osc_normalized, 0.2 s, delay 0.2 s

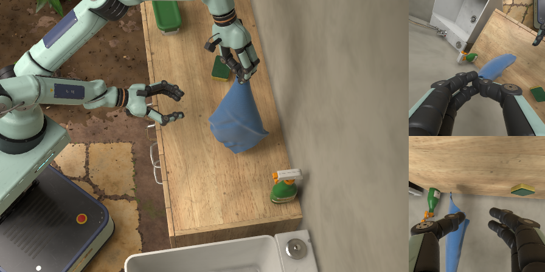R 430 532 992, 67 62 -41, -68 73 -2, 50, tips 0 -37 176, 15 36 178, -15 36 178. L 623 597 1277, 44 -11 -89, -89 6 -45, 0, tips 0 1 172, 15 -7 177, -15 -2 175. Camera 1002 -119 2509, -25 36 -90, 81 59 1

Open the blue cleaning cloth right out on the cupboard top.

[0.000, 0.000, 0.000, 0.000, 0.000, 0.000, 0.33, 0.000, 0.000, 0.000, 0.000, 0.000, 0.000, 0.000, 0.000, 0.000, 0.000, 0.000, 0.000, 0.000, 0.000, 0.000, 1.00, 0.000, 0.000, 0.000, 0.000, 0.000, 0.000, 0.000, 0.000, 0.000]
